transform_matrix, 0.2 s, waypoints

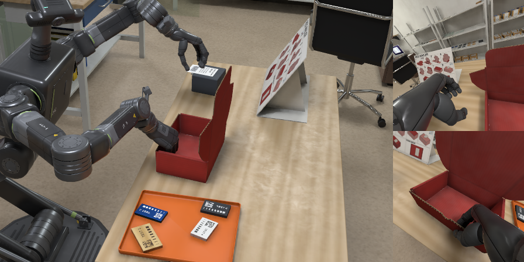R 486 -52 43, -16 37 -92, 99 7 -15, 0, tips 15 43 123, 19 56 126, 4 56 127, -14 52 121, -27 49 109. L 550 154 252, 23 -23 -95, -89 -44 -10, 36, tips 15 -21 124, 21 -72 125, 4 -72 125, -13 -73 121, -28 -75 109. Base. Camera 757 -1479 1017, -10 84 -53, 99 14 4
right matrix: -0.010 0.987 -0.161 0.486 0.927 0.070 0.370 -0.052 0.376 -0.145 -0.915 0.043; gripper: 0.000; thumb: 0.015 0.043 0.123; index: 0.019 0.056 0.126; middle: 0.004 0.056 0.127; ring: -0.014 0.052 0.121; little: -0.027 0.049 0.109
left matrix: 0.393 -0.891 0.226 0.550 -0.866 -0.442 -0.234 0.154 0.309 -0.104 -0.945 0.252; gripper: 0.036; thumb: 0.015 -0.021 0.124; index: 0.021 -0.072 0.125; middle: 0.004 -0.072 0.125; ring: -0.013 -0.073 0.121; little: -0.028 -0.075 0.109
base: 0.000 0.000 0.000

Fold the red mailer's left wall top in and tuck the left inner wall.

right matrix: -0.006 0.986 -0.167 0.486 0.926 0.068 0.371 -0.052 0.377 -0.152 -0.914 0.043; thumb: 0.019 0.079 0.101; index: 0.019 0.034 0.116; middle: 0.005 0.047 0.123; ring: -0.012 0.048 0.120
left matrix: 0.393 -0.891 0.227 0.550 -0.866 -0.441 -0.234 0.154 0.309 -0.105 -0.945 0.252; gripper: 0.037; ring: -0.012 -0.073 0.121; little: -0.027 -0.074 0.109
